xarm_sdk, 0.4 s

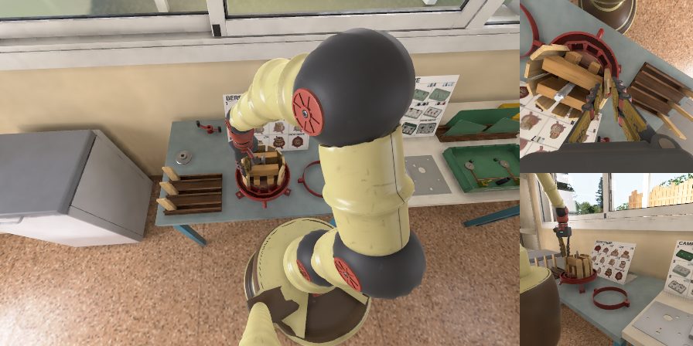R 438 62 975, 0 0 -100, -20 98 1, 19. Base. Camera 35 168 1706, 44 -18 -88, -38 -93 0
arm.set_servo_cartesian([437.6, 62.1, 974.9, 179.7, -0.1, -168.2])
arm.set_gripper_position(124)
base.move(0.0, 0.0, 0.0)

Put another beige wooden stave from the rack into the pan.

arm.set_servo_cartesian([441.3, 67.4, 1020.8, 180.0, 0.1, -170.7])
arm.set_gripper_position(208)
base.move(0.0, -0.1, 0.0)
